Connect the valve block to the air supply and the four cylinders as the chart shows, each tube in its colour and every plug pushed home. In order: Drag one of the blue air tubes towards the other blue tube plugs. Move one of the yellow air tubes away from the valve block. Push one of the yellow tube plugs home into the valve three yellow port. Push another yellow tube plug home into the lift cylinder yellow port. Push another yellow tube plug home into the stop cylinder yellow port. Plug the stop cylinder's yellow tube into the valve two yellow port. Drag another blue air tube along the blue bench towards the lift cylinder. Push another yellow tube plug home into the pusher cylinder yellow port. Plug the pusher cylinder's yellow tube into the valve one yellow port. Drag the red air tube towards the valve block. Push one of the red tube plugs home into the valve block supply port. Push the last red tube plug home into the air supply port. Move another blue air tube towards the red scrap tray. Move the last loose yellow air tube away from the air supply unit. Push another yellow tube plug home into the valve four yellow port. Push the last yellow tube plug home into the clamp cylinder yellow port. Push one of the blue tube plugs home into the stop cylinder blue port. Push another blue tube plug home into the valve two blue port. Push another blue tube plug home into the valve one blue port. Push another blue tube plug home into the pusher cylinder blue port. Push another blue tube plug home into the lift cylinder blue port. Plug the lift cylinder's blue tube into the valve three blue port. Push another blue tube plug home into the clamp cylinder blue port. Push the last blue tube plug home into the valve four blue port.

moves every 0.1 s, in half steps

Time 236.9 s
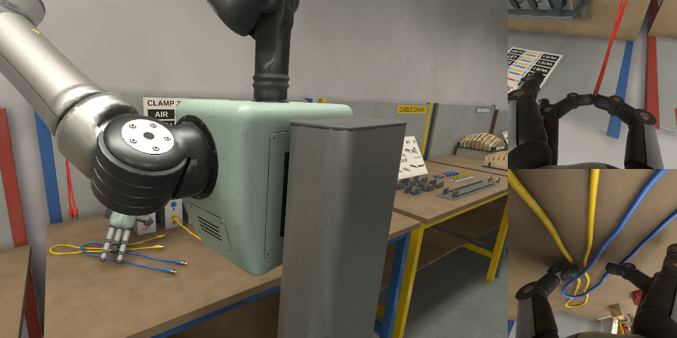C514 R389628472474594480532489406036t500472629i523603629m500526631r477600632e477525481 L350511486496578562412526462000t500511629i523422645m500495632r477422646e396477380

hold
hold
hold
hold
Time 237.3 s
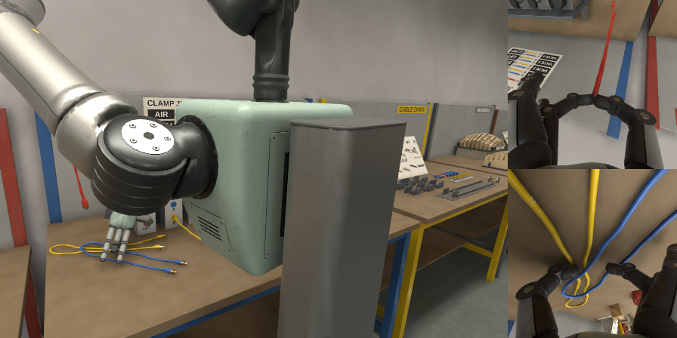C514 R389628472474594480532489406036t500472629i523603629m500526631r477600632e477525481 L350511486496578562412526462000t500511629i523422645m500495632r477422646e396477380

hold
hold
hold
hold
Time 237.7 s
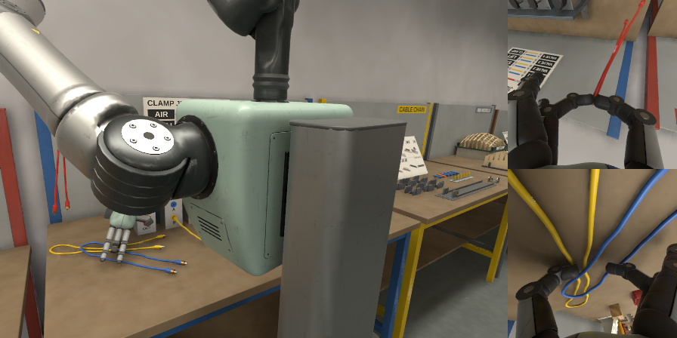C514 R389628472474594480532489406036t500472629i523603629m500526631r477600632e477525481 L350511486496578562412526462000t500511629i523422645m500495632r477422646e396477380

hold
hold
Rt500495503
hold
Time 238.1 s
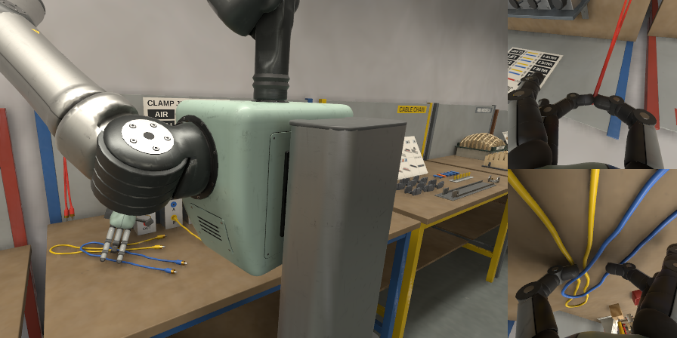C514 R389628472474594480532489406036t500472629i523603629m500526631r477600632e477525481 L350511486496578562412526462000t500511629i523422645m500495632r477422646e396477380

hold
hold
hold
hold
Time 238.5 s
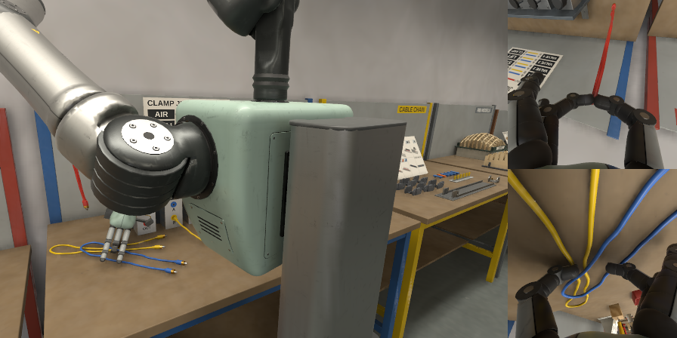C514 R389628472474594480532489406036t500472629i523603629m500526631r477600632e477525481 L350511486496578562412526462000t500511629i523422645m500495632r477422646e396477380

hold
hold
hold
hold
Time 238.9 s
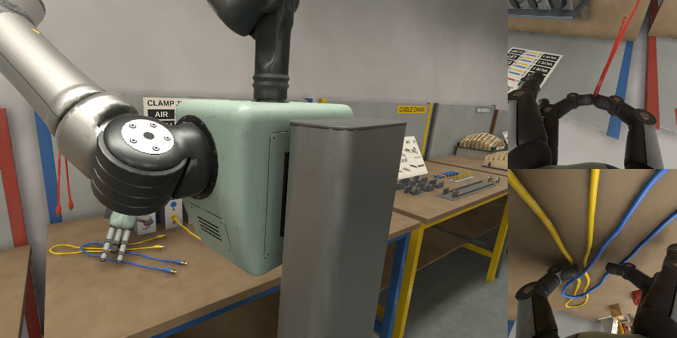C514 R389628472474594480532489406036t500472629i523603629m500526631r477600632e477525481 L350511486496578562412526462000t500511629i523422645m500495632r477422646e396477380

hold
hold
hold
R504488499t500500501m500497500r500503497
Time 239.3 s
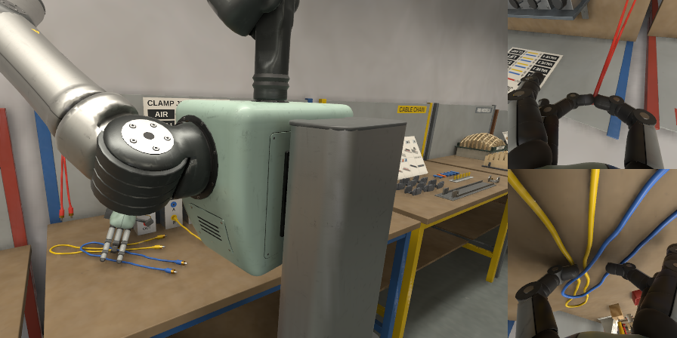C514 R389627472474594480532489406036t500472629i523603629m500526631r477600632e477525481 L350511486496578562412526462000t500511629i523422645m500495632r477422646e396477380

R508466499t500504501m500495500
R527440506499506498500t500506499
R555422514501514497500m500496500
R584424522501522496500t500504499
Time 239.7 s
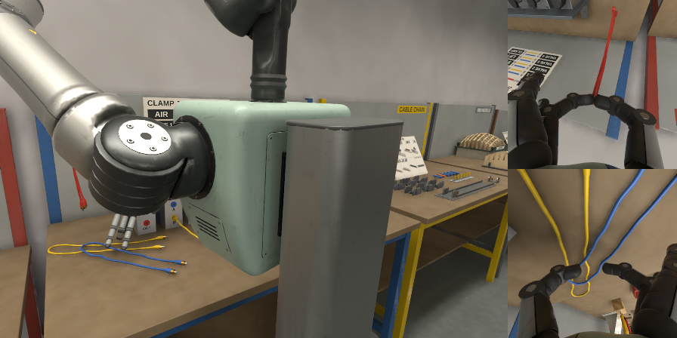C514 R396615474474595482525489404028t500476629i523603629m500521631r477599632e483516488 L350511486496578562412527462000t500511629i523422645m500495632r477422646e396477380

R603438526500528494500e579446565
R610446528502532493500t500502499i500498502m500494498r500503498e583448558 L508500499
R610452528502532493500t500499500i500500501m500499500r500504497e585454549 L510502497499502498500
R613452532501532491500t500500499m500498499 L514500491499504498500
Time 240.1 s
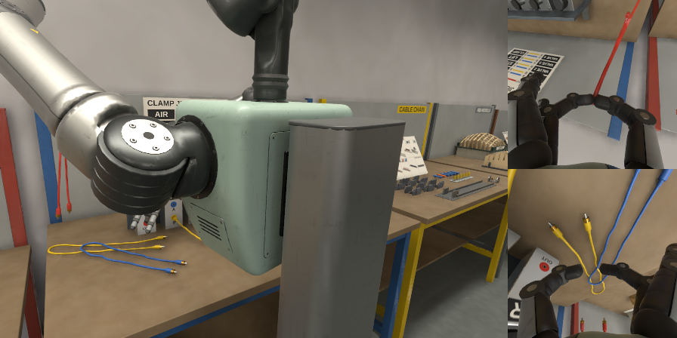C514 R420603481475596489501489401023t500477629i523603629m500518630r477602630e502503502 L351512486498578562411527462000t500511629i523422645m500495632r477422646e396477380

R611456532501532491500t500501500m500502501 L523498486499506498500
R609460539501532491500m500502501 L530498482499508496500
R611464551501532491500i500501499 L535500478496510495500
R605470559501530491500r500502498e585476517 L543500476496512493500
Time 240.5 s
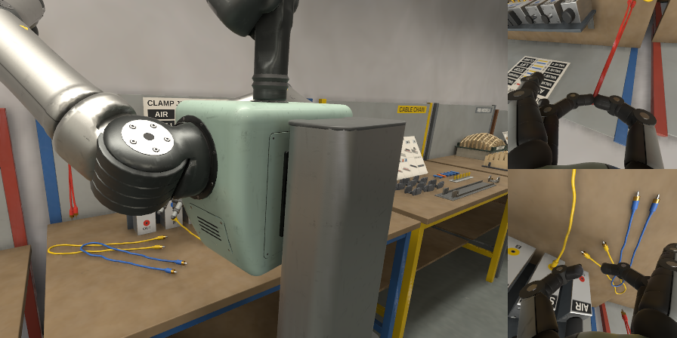C514 R443595490478598496477491403024t500478629i523601630m500520631r477601631e523498510 L357512482504579561410529468000t500511629i523422645m500495632r477422646e395476376

R603474566501530491500 L550502474496516493500
R598478570501530491500 L555502468493518492500
R599482576501532489500 L562500464493520490500t500482487i500501501m500529474
R595482575501530489500 L568500462493520490500t500480485m500531470
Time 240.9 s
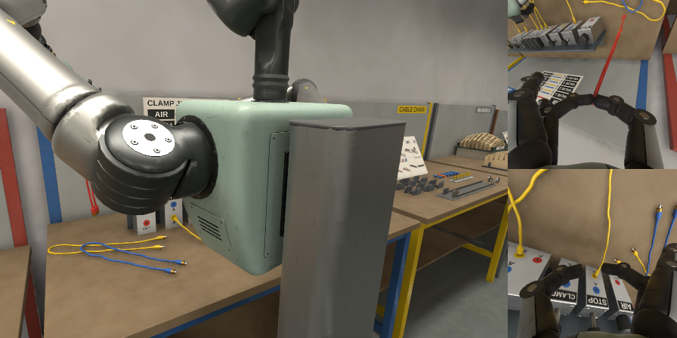C514 R465590506484599501455494411024t500478629i523601630m500520631r477601631e544495512 L370512475517581556408534479000t500511629i523422645m500495632r477422646e394475370

R595482575501530491500e573498498 L571502461491522492500t500482487m500529474
R592482574501530491500e568498495 L569502459491524492500t500480485m500531470e506486486
R587484569501528491500e557504495 L564502463491522490500e510480484
R578486559501524491500e547508496 L556500465491518492500
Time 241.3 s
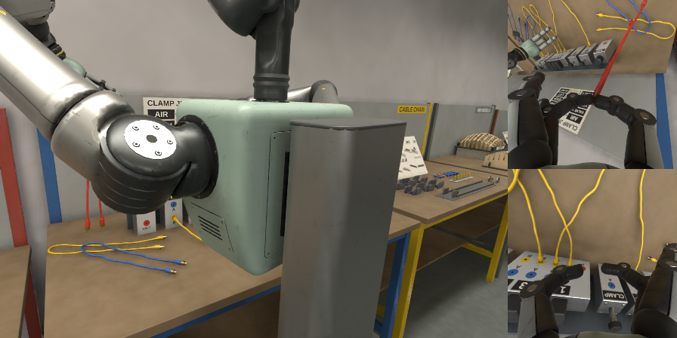C514 R485587522491599504436497423024t500478629i523601630m500520631r477601631e561496512 L385513467530583547408538491000t500511629i523423646m500495632r477422646e394472365

R563488547502520493500e534506495 L549502470494516494500
R547490536501514496500e522502495 L542502474494514494500t500483488i500501500m500528476r500501500
R531492524501510496500 L535500478494512495500t500486491i500504501m500524481r500503501
R514496512 L528500483497510497500t500490493m500519486
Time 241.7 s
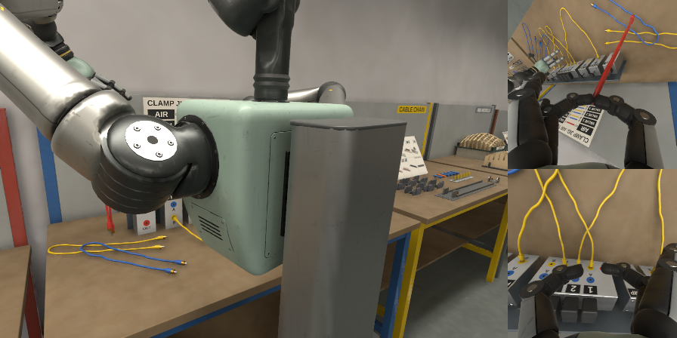C514 R494585529494600505429499429024t500478629i523601630m500520631r477601631e568497510 L393513463537584541409541498000t500511629i523424646m500495633r477424646e395471363

R504498501 L522500485497508497500t500490494i500501500m500519487e506492500
L515500487497506497500t500489493i500498500m500520485r500499500e509488501
L510498491t500487491i500497499m500523481r500498499e507492502
R501498497 L506500494500502500500t500485489i500497499m500526478e503498503
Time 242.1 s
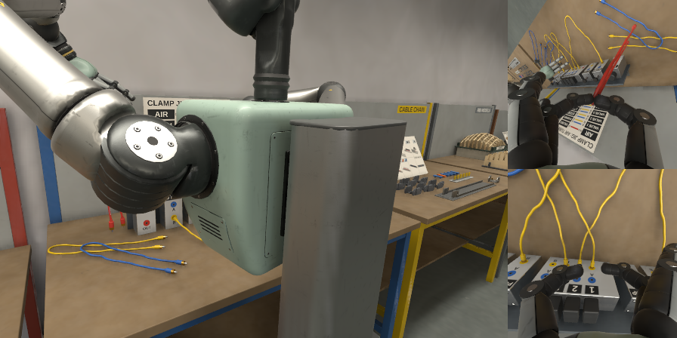C514 R494585530495600505429500430024t500478629i523601630m500520631r477601631e568497510 L396513461540584537410543501000t500511630i523424646m500495633r477424646e396469361

Lt500483488m500528475
Lt500481486m500530472
Lt500480484m500532469
hold
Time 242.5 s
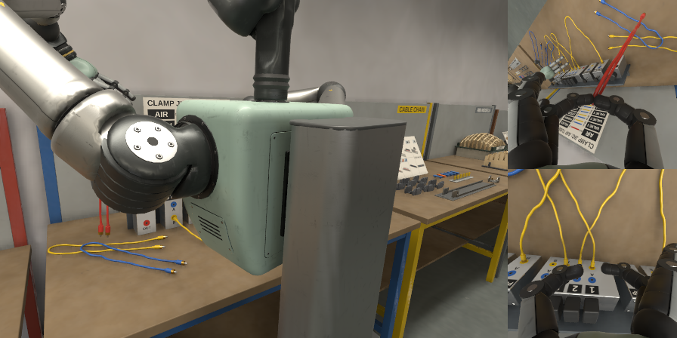C514 R494585530495600505429500430024t500478629i523601630m500520631r477601631e568497510 L396513461540584537409542502000t500511629i523423645m500495633r477423645e396469361

hold
R499498496 L501496496
R498498494 L500496494
hold
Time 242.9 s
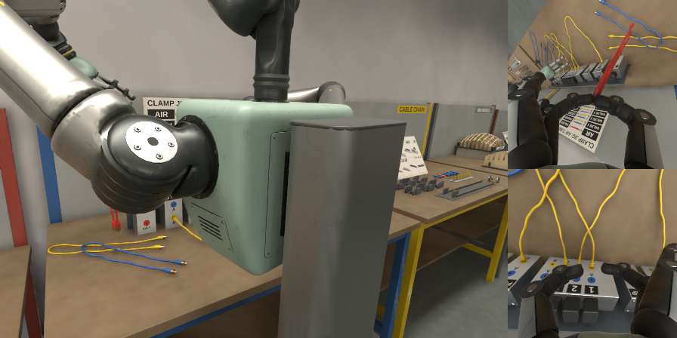C514 R494585530495600505429500430024t500478629i523601630m500520631r477601631e567497510 L396513461540584537409542502000t500511629i523423645m500495633r477423645e396469361

hold
hold
B499498499
B496490495
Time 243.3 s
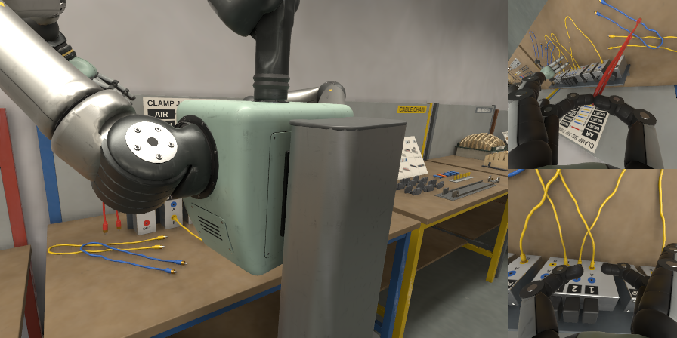C514 R494585530495600505429500430024t500478629i523601630m500520631r477601631e568497511 L396513461540584537410543502000t500511629i523423645m500495633r477423645e396469361

B492477488
B487464481
B482455475
Lt500480485m500531470 B479447471
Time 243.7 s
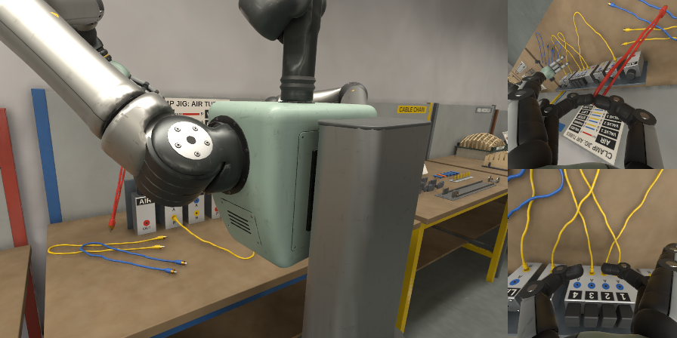C514 R520585538495600505424500434024t500478629i523601630m500520631r477601631e589497513 L418513475543584535410543507000t500511629i523423645m500495633r477423645e409469373

Lt500483488i500502501m500527476r500502501 B478444470
Lt500487491i500505502m500523482r500505502 B478444470
Lt500489493i500503501m500519486r500503501 B480448472
Li500501500r500501500 B483456475
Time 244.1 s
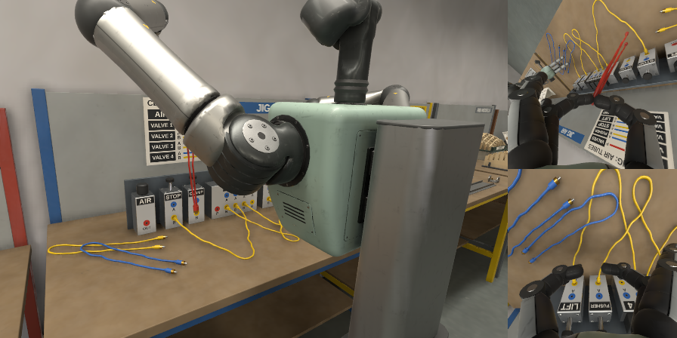C514 R555586546495600506420499440024t500478629i523601630m500520631r477601631e624497516 L449513491544584531410542514000t500511630i523426647m500495634r477426647e433469392

Lt500487492i500498499m500522483r500498499 B486465480
Lt500485490i500497499m500525480r500497499 B491478487
Lt500483488i500497499m500527476r500497499 B497491495
R490496495 Lt500484489m500527477
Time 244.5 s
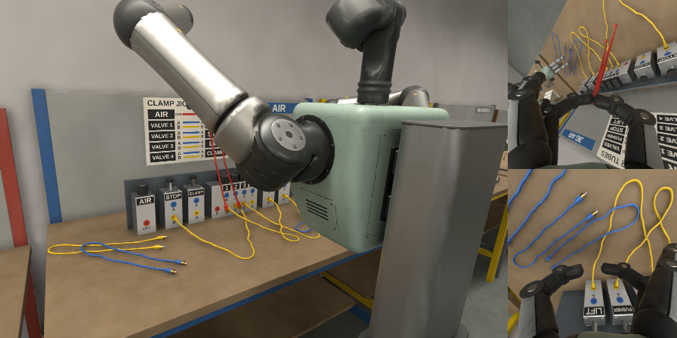C514 R572585548495600506417499444024t500478629i523601630m500520631r477601631e640497516 L464513498546584529411542518000t500511630i523424646m500495633r477423646e444469400

Lt500487492i500502501m500522483r500502501
Lt500489493i500501501m500519486r500501500
hold
Li500499499r500499499
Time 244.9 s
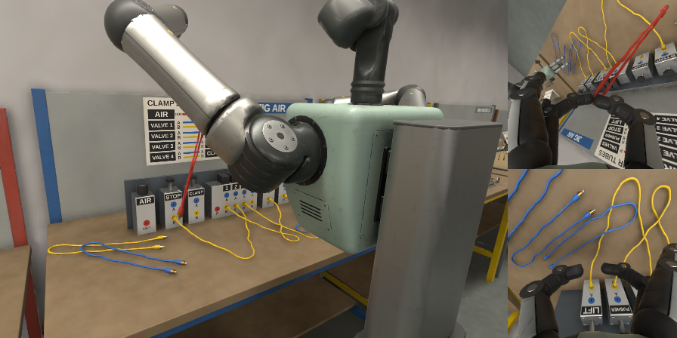C514 R570585548496600506417500444024t500478629i523601630m500520631r477601631e640497516 L462513498546584529411543518000t500511630i523424646m500495634r477425646e444469400

hold
hold
Li500498499r500499500
hold
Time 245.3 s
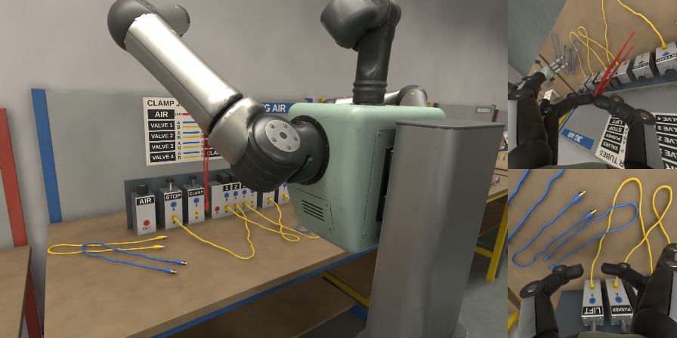C514 R571585548496600506417500444024t500478629i523601630m500520631r477601631e640497516 L462513498546584529411542518000t500511630i523423645m500495634r477423645e444469400

Li500499500
hold
hold
hold
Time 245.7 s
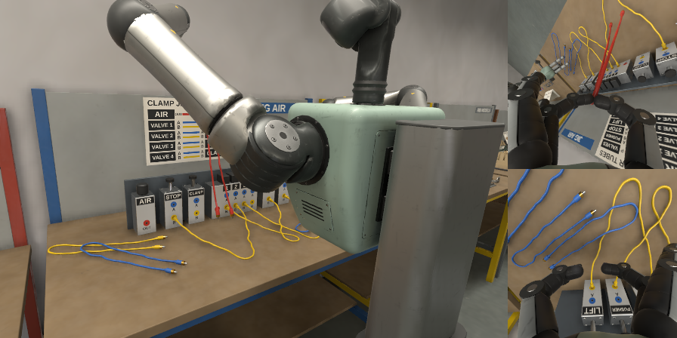C514 R571585548496600506417500444024t500478629i523601630m500520631r477601631e640497516 L463513498546584529411542518000t500511630i523422645m500495634r477423645e444469400

hold
hold
hold
hold
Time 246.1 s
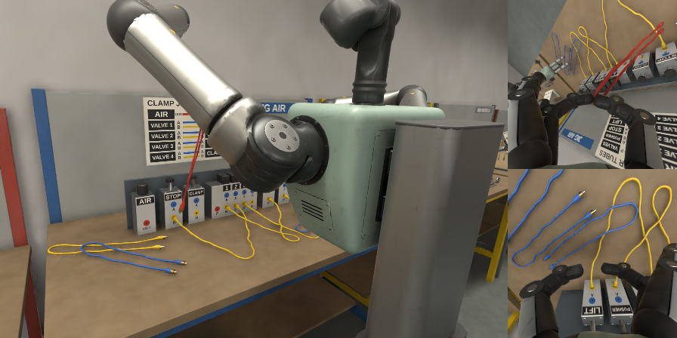C514 R571585548496600506417500444024t500478629i523601630m500520631r477601631e640497516 L462513498546584529411542518000t500511630i523422645m500495634r477423645e444469400

hold
hold
hold
hold
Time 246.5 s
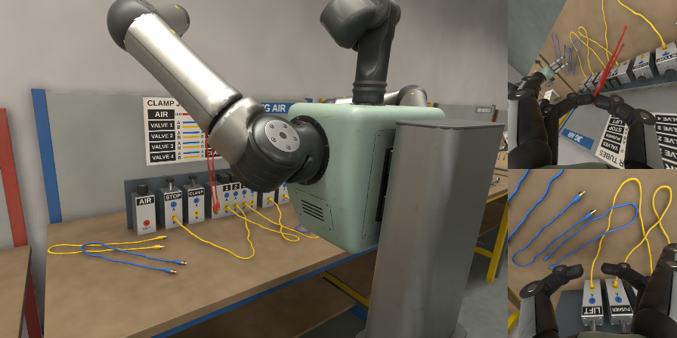C514 R571585548496600506417500444024t500478629i523601630m500520631r477601631e640497516 L463513498546584529411542518000t500511630i523422645m500495634r477423645e444469400

hold
hold
hold
hold
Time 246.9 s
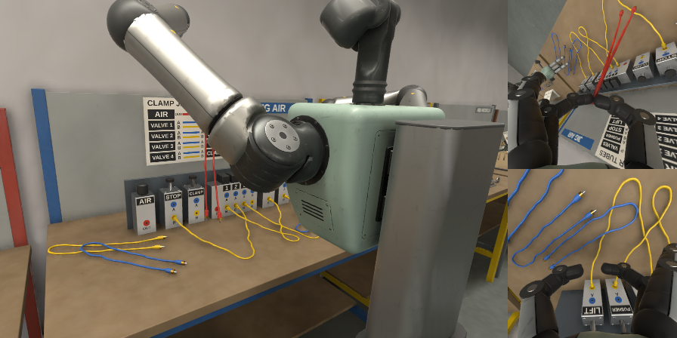C514 R571585548496600506417500444024t500478629i523601630m500520631r477601631e640497516 L463513498546584529411542518000t500511630i523422645m500495634r477423645e444469400

hold
hold
hold
hold
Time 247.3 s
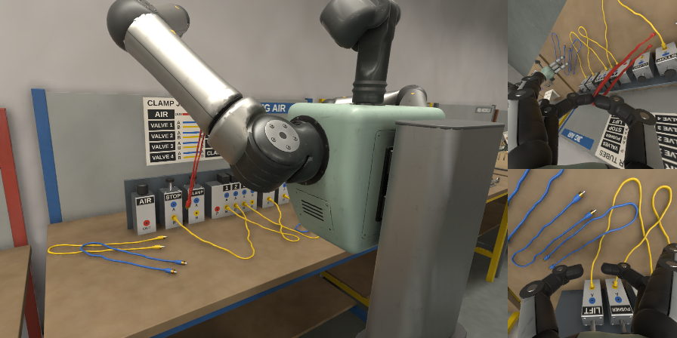C514 R571585548496600506417500444024t500478629i523601630m500520631r477601631e640497516 L463513498546584529411542518000t500511630i523422645m500495634r477423645e444469400

hold
hold
hold
hold
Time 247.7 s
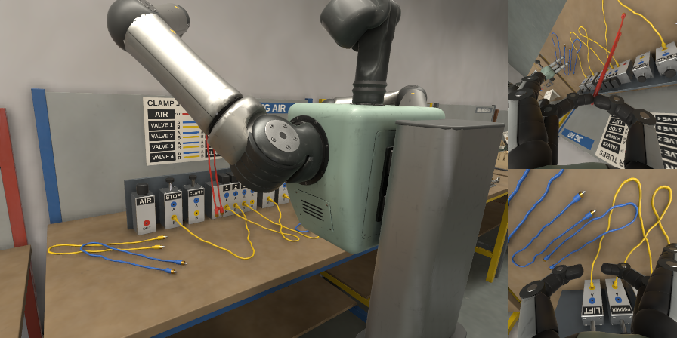C514 R571585548496600506417500444024t500478629i523601630m500520631r477601631e640497516 L463513498546584529411542518000t500511630i523422645m500495634r477423645e444469400

hold
hold
hold
hold
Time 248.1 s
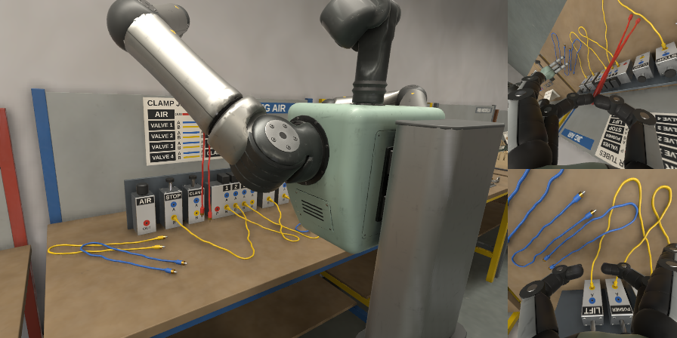C514 R571585548496600506417500444024t500478629i523601630m500520631r477601631e640497516 L463513498546584529411542518000t500511630i523422645m500495634r477423645e444469400

hold
hold
hold
hold
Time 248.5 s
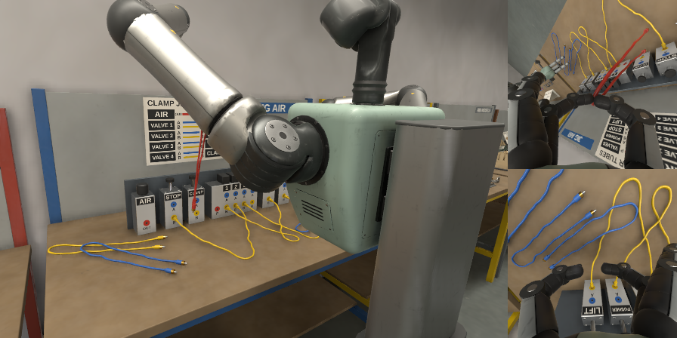C514 R571585548496600506417500444024t500478629i523601630m500520631r477601631e640497516 L463513498546584529411542518000t500511630i523422645m500495634r477423645e444469400

hold
hold
hold
hold
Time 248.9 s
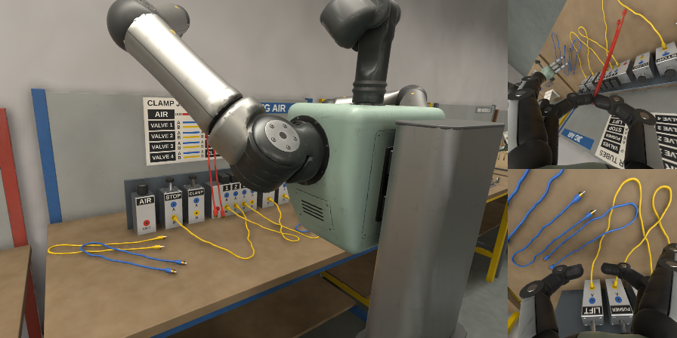C514 R571585548496600506417500444024t500478629i523601630m500520631r477601631e640497516 L463513498546584529411542518000t500511630i523422645m500495634r477423645e444469400

hold
hold
hold
hold
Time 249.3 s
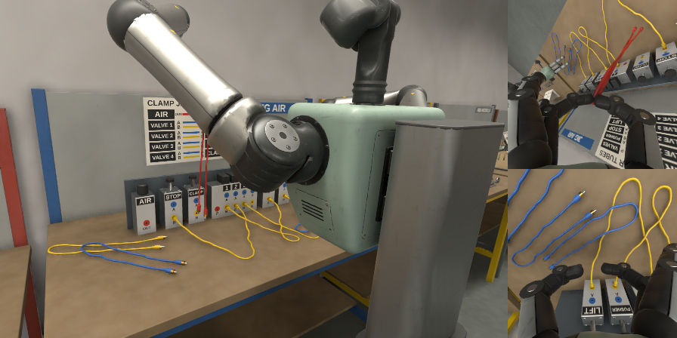C514 R571585548496600506417500444024t500478629i523601630m500520631r477601631e640497516 L463513498546584529411542518000t500511630i523422645m500495634r477423645e444469400

hold
hold
hold
hold
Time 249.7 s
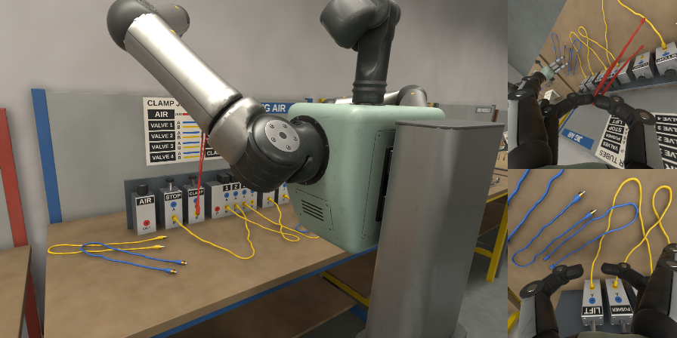C514 R571585548496600506417500444024t500478629i523601630m500520631r477601631e640497516 L463513498546584529411542518000t500511630i523422645m500495634r477423645e444469400

hold
hold
hold
hold
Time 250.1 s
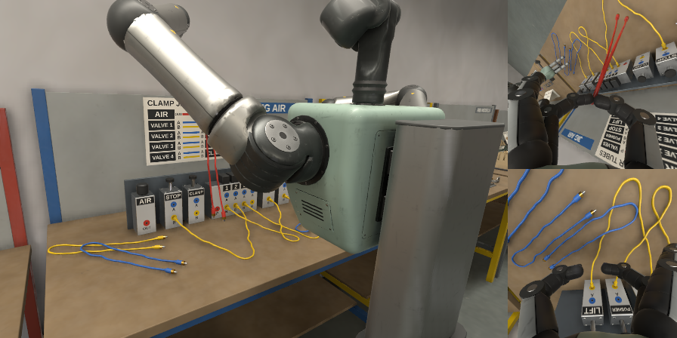C514 R571585548496600506417500444024t500478629i523601630m500520631r477601631e640497516 L463513498546584529411542518000t500511630i523422645m500495634r477423645e444469400

hold
hold
hold
hold
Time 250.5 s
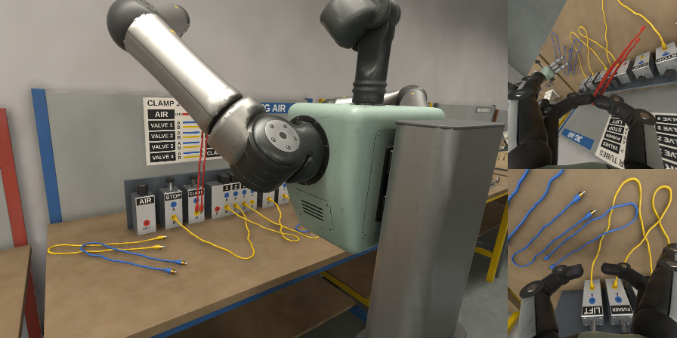C514 R571585548496600506417500444024t500478629i523601630m500520631r477601631e640497516 L463513498546584529411542518000t500511630i523422645m500495634r477423645e444469400

hold
hold
hold
hold
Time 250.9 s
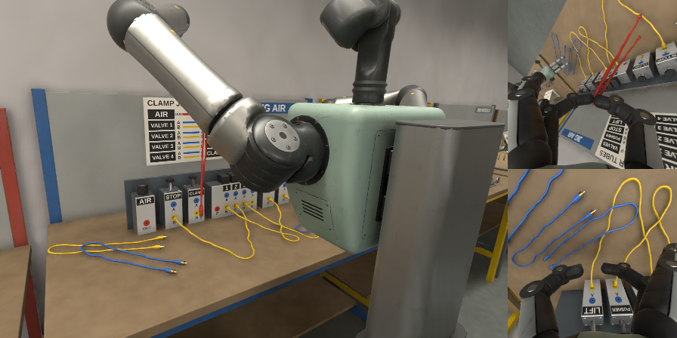C514 R571585548496600506417500444024t500478629i523601630m500520631r477601631e640497516 L463513498546584529411542518000t500511630i523422645m500495634r477423645e444469400

hold
hold
hold
hold
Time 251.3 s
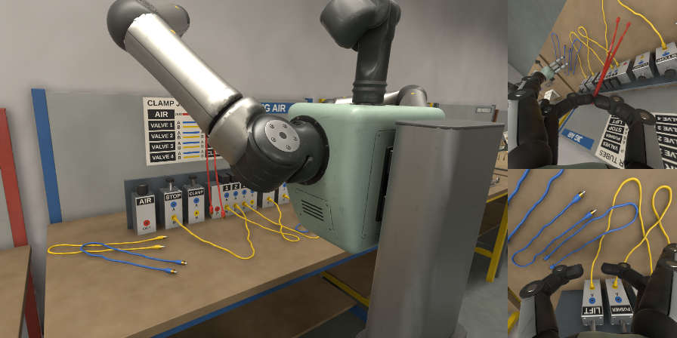C514 R571585548496600506417500444024t500478629i523601630m500520631r477601631e640497516 L463513498546584529411542518000t500511630i523422645m500495634r477423645e444469400

hold
hold
hold
hold
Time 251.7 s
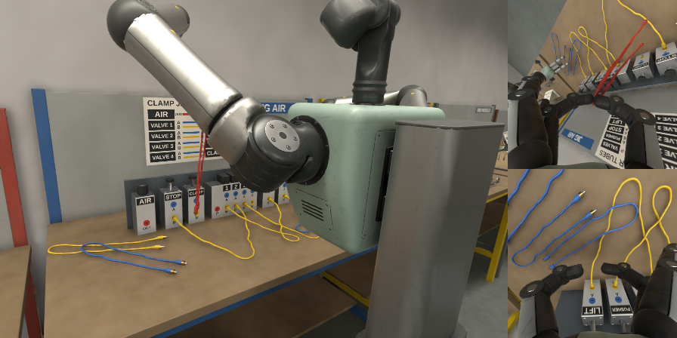C514 R571585548496600506417500444024t500478629i523601630m500520631r477601631e640497516 L463513498546584529411542518000t500511630i523422645m500495634r477423645e444469400

hold
hold
hold
hold
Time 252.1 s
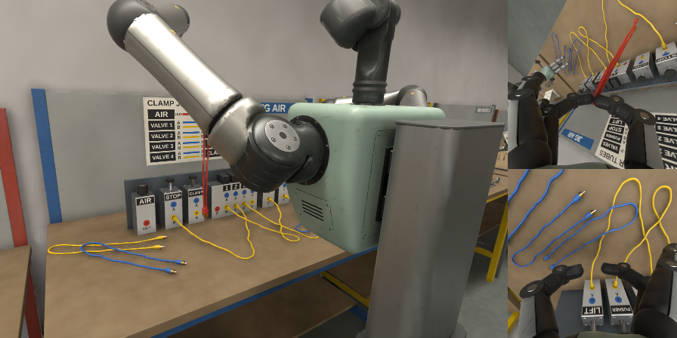C514 R571585548496600506417500444024t500478629i523601630m500520631r477601631e640497516 L463513498546584529411542518000t500511630i523422645m500495634r477423645e444469400

hold
hold
hold
hold
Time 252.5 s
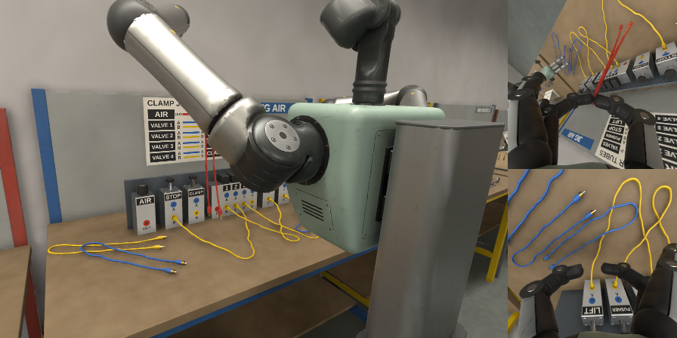C514 R571585548496600506417500444024t500478629i523601630m500520631r477601631e640497516 L463513498546584529411542518000t500511630i523422645m500495634r477423645e444469400

hold
hold
hold
hold
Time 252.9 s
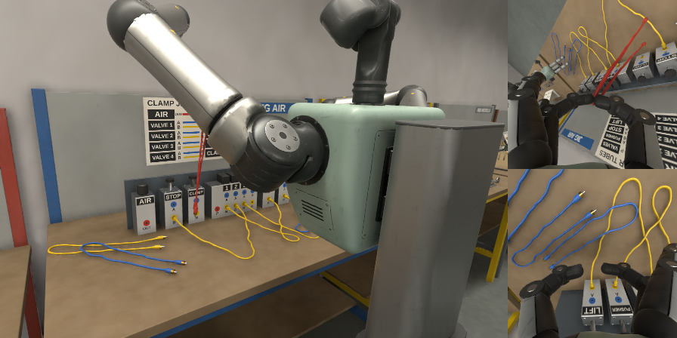C514 R571585548496600506417500444024t500478629i523601630m500520631r477601631e640497516 L463513498546584529411542518000t500511630i523422645m500495634r477423645e444469400

hold
hold
hold
hold
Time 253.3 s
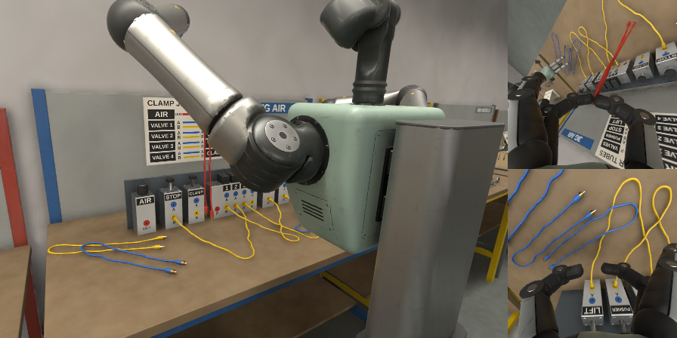C514 R571585548496600506417500444024t500478629i523601630m500520631r477601631e640497516 L463513498546584529411542518000t500511630i523422645m500495634r477423645e444469400

hold
hold
hold
hold
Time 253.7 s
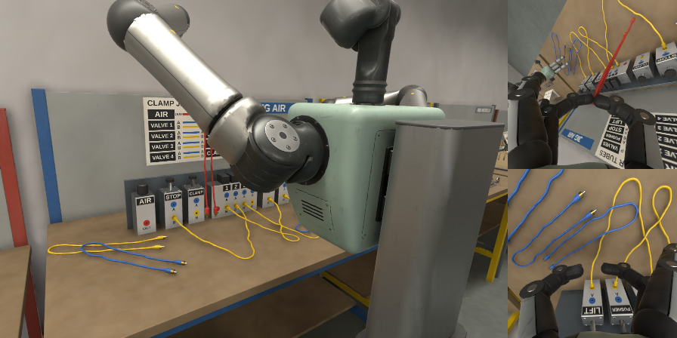C514 R571585548496600506417500444024t500478629i523601630m500520631r477601631e640497516 L463513498546584529411542518000t500511630i523422645m500495634r477423645e444469400

hold
hold
hold
hold
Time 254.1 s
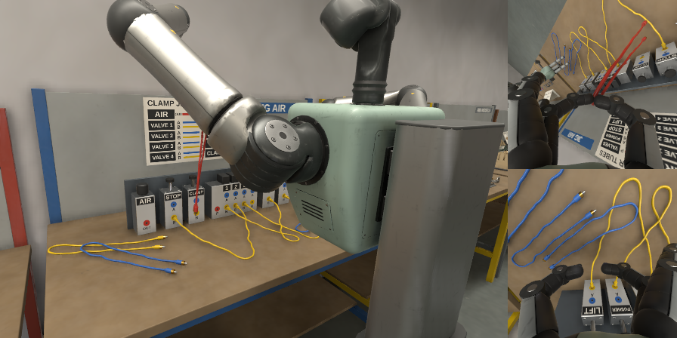C514 R571585548496600506417500444024t500478629i523601630m500520631r477601631e640497516 L463513498546584529411542518000t500511630i523422645m500495634r477423645e444469400

hold
hold
hold
hold
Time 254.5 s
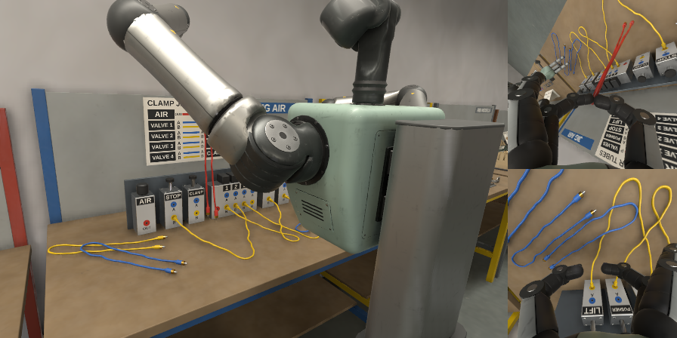C514 R571585548496600506417500444024t500478629i523601630m500520631r477601631e640497516 L463513498546584529411542518000t500511630i523422645m500495634r477423645e444469400

hold
hold
hold
hold
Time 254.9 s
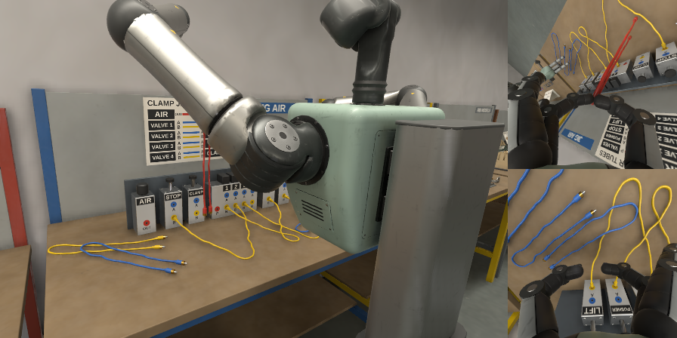C514 R571585548496600506417500444024t500478629i523601630m500520631r477601631e640497516 L463513498546584529411542518000t500511630i523422645m500495634r477423645e444469400

hold
hold
hold
hold
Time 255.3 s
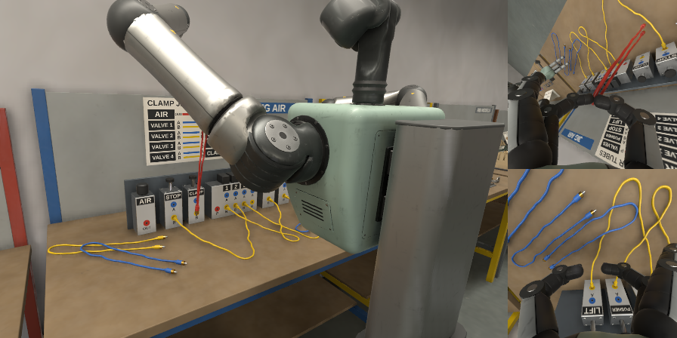C514 R571585548496600506417500444024t500478629i523601630m500520631r477601631e640497516 L463513498546584529411542518000t500511630i523422645m500495634r477423645e444469400

hold
L501500497
L507508508500506500500
L510518520498512501500
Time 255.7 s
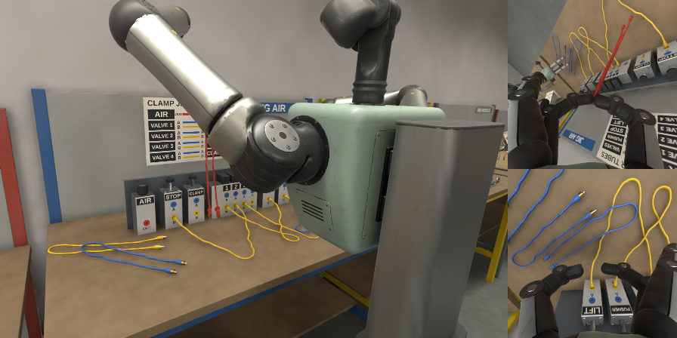C514 R571585548496600506417500444024t500478629i523601630m500520631r477601631e640497516 L463514500547584528412543521000t500511630i523422645m500495634r477423645e444469402

L513522527498514501500
L513522527498514501500
L514522525498514501500
L514520523498512501500
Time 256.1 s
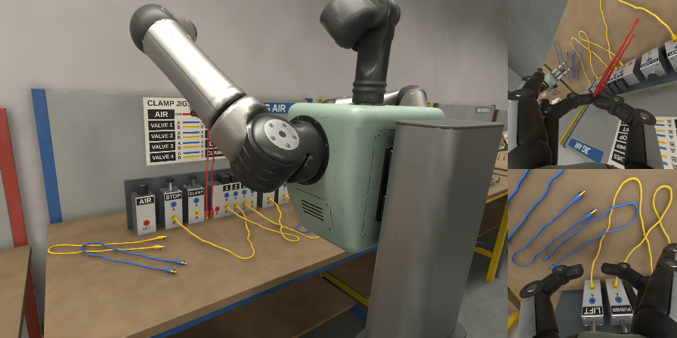C514 R571586548496600506417500444024t500478629i523601630m500520631r477601631e640497516 L466519505549584522414543528000t500511630i523422645m500495634r477423645e450469411

L514522523499512503500
L512522525499514503500t500488492m500521484
L512522525498514501500t500486491m500524481
L512522525498514501500t500484489m500526478
